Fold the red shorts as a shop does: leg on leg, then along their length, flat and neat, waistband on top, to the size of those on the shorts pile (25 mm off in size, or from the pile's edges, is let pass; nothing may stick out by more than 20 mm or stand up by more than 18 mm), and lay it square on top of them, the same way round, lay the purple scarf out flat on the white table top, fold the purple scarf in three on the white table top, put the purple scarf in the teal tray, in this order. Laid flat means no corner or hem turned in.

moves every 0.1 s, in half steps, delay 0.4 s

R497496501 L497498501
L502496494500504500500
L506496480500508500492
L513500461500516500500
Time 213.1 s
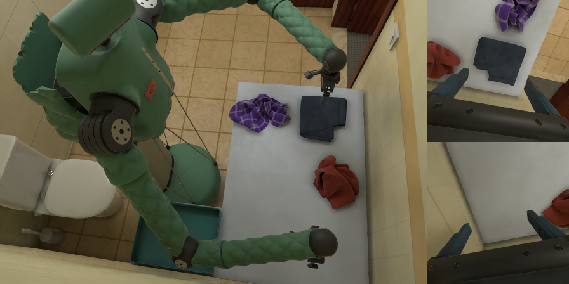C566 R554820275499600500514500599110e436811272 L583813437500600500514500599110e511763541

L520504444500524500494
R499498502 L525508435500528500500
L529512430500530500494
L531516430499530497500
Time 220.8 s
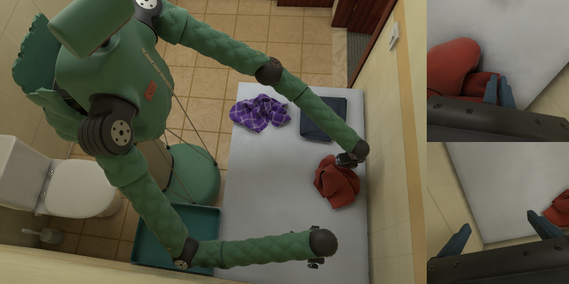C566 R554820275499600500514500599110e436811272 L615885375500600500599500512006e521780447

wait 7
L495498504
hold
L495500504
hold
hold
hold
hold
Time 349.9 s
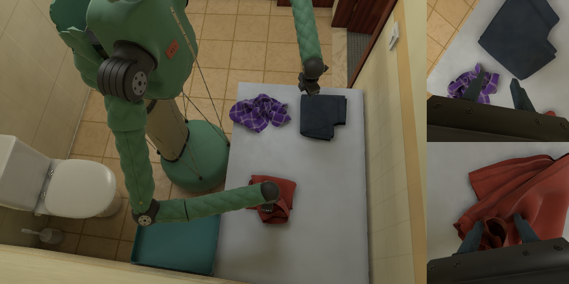C566 R519877329499600500514500599060e394815311 L571842450500600500538500407050e550761572

R499498502498500499460
R499496502500500500490
R497496501500500500490
R497498501500500500491
R499498502500500500490
R499496502500500500490
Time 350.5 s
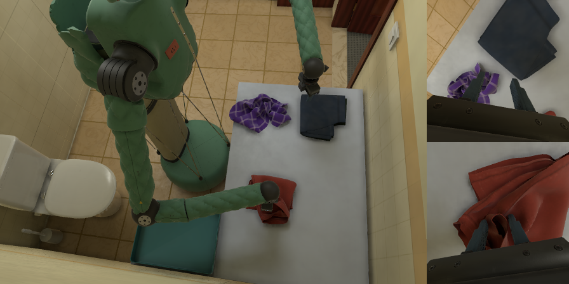C566 R519877330500600499514501599029e394815311 L571842450500600500538500407050e550761572

R499496502500500500495
R497498501500500500494
R497498501500500500495
hold
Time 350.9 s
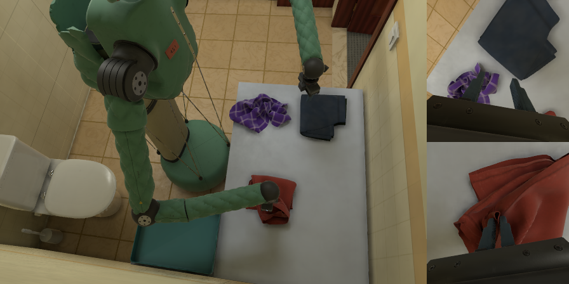C566 R519877329499600500514501599010e394815311 L571842450500600500538500407050e550761572

hold
hold
R499498502500500500490
hold
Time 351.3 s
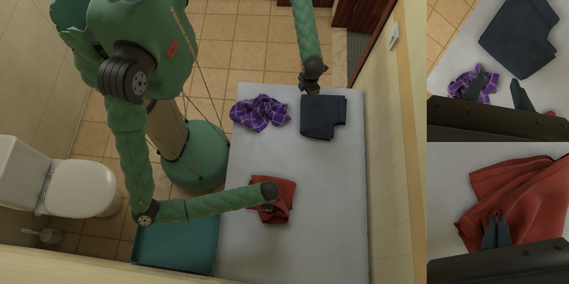C566 R519877330499600500514500599004e394815311 L571842450500600500538500407050e550761572

hold
hold
hold
R498492496506500499500
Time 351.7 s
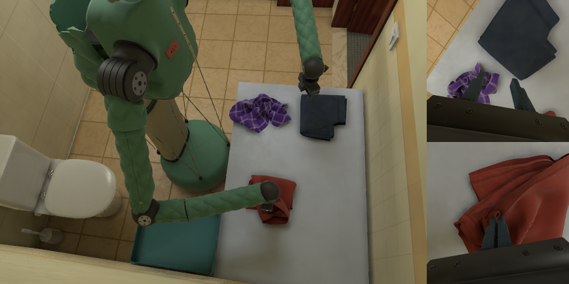C566 R519877330499600500514500599003e394815311 L571842450500600500538500407050e550761572

R495488490512500496500
R493484481522500495500
R492484476528500497500
R491484473532500495500
R490486475535500494500
R492488476535500494500
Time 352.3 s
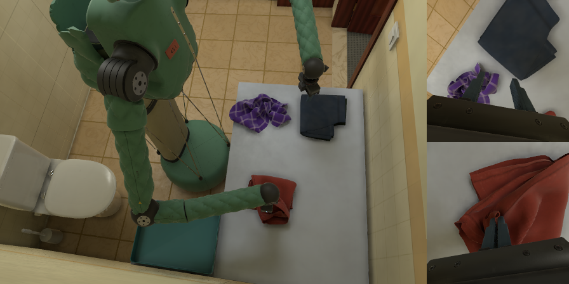C566 R519877328500600504514496599003e392814311 L571842450500600500538500407050e550761572

R494490477535500494500
R493494478535500494500
R491498480537500495500
R492502483535500497500
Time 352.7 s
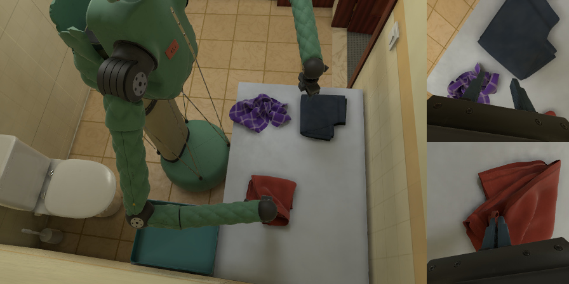C566 R517874323504596527513473595003e388812309 L571842450500600500538500407050e550761572

R494504484534500496500
R494506487532500495500
R495508490531500496500
R495508492524500496500
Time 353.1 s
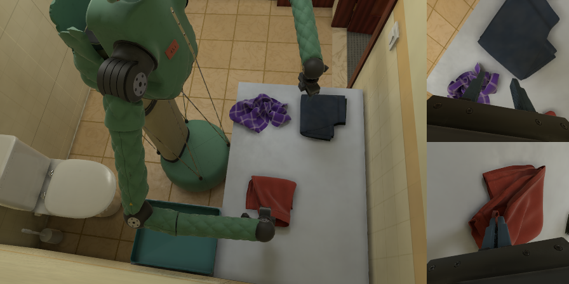C566 R516873318507586551511449585003e387812309 L571842450500600500538500407050e550761572

R498504496517500497500
R497500501508500498500
hold
hold
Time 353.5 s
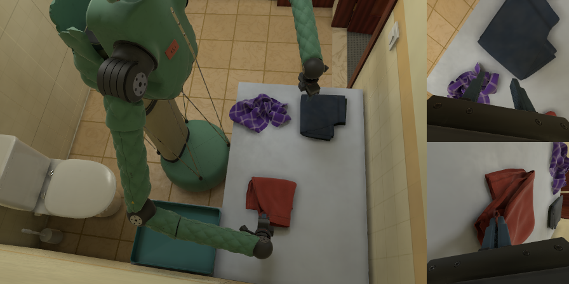C566 R515875314510570570510429570003e389815312 L571842450500600500538500407050e550761572

hold
hold
R504498501
R510500499
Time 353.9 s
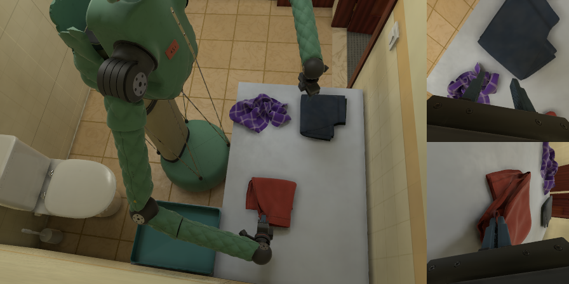C566 R515876314511564576508424564003e391816314 L571842450500600500538500407050e550761572

R512502500
R512502500
R512502500
R512500500499500502500
hold
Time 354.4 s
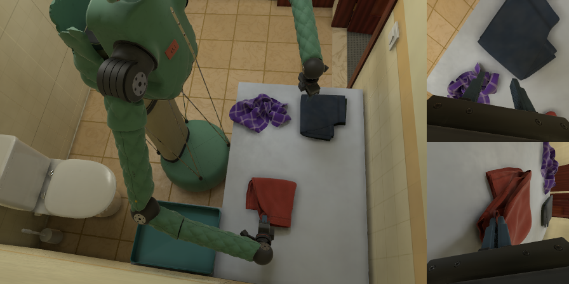C566 R516877313511564576508424564003e392816314 L571842450500600500538500407050e550761572

hold
R499498502
hold
hold
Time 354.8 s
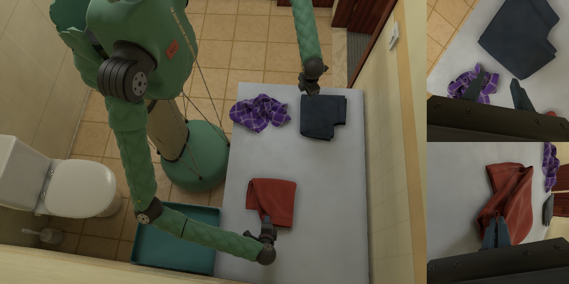C566 R519878313510565576509424564003e395817314 L571842450500600500538500407050e550761572

hold
hold
R499496502500500500515
hold
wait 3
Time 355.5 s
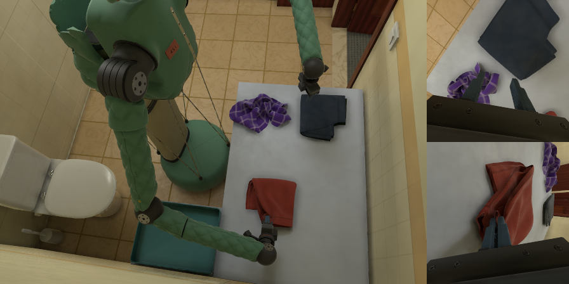C566 R519878313510565575509424564003e396817314 L571842450500600500538500407050e550761572

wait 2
R499494494498500499500
R498490484496502499504
R497484472493502500500
R496478469492500502500
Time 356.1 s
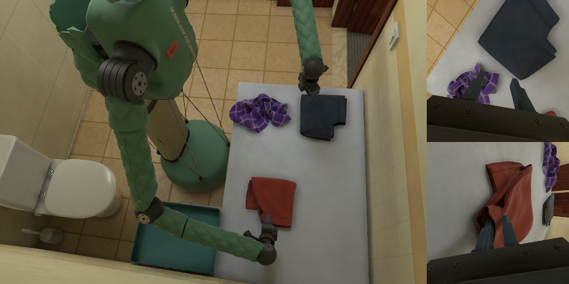C566 R519878313510565576509424564018e396817314 L571842450500600500538500407050e550761572

R495472471490500501500
R495470478487500501504
R493468488480500501500
R491464496472500503506
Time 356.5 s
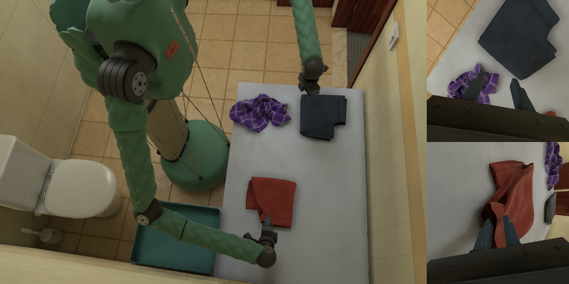C566 R519876308511567573510426567022e395815312 L571842450500600500538500407050e550761572

R484458502468500505500
R480454506466500504506
R472452513466500504500e475476479
R471452519468500505500
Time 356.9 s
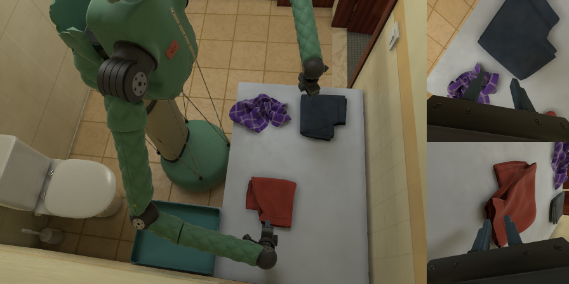C566 R518870304509576564511435575032e393811308 L571842450500600500538500407050e550761572

R478460519476500504500
R485470516484500502500
R492484509492500502500
R497492505497500501505
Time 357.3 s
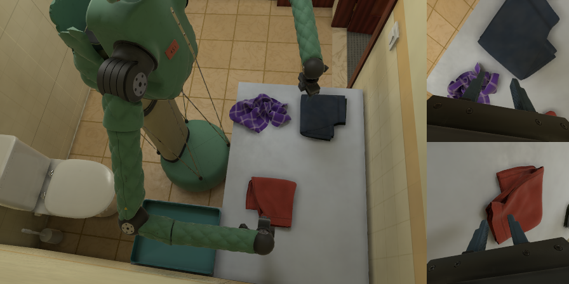C566 R513861305507590544513456589038e385805302 L571842450500600500538500407050e550761572

hold
hold
R499496502500500500497
hold
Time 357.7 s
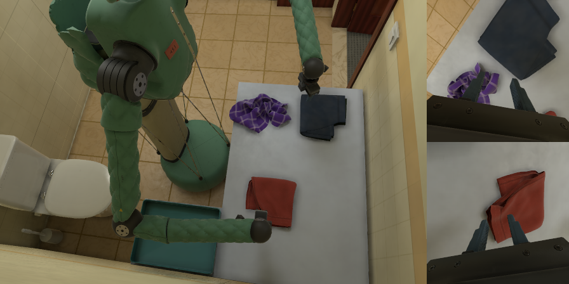C566 R510856308505594533513466593038e381801299 L571842450500600500538500407050e550761572

hold
hold
R498498513 L494494487497502501500
R498496525497500501500 L489494469497504501500
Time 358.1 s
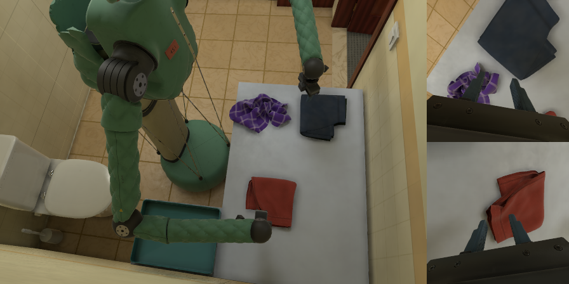C566 R511856308505594534513466593040e381801299 L571842450500600500538500407050e550761572

R499496538493500500500 L484496447497506501500
R502496549491500499503 L482496429497508501504
R502498556493500500500 L480496418497508501500
R501498558493500500504 L475498417497508501500
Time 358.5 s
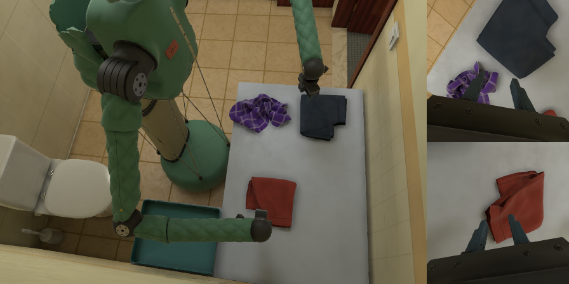C566 R510856309505594534513466593040e381802299 L570842448500600499537499407050e550762571

R501498558491500499500 L474500416497510501500
R500498555491500499500 L475502421496510499500
R500498555490500501500 L476504420494508501500e514518421
R499500552490500501503 L476508423496508502500
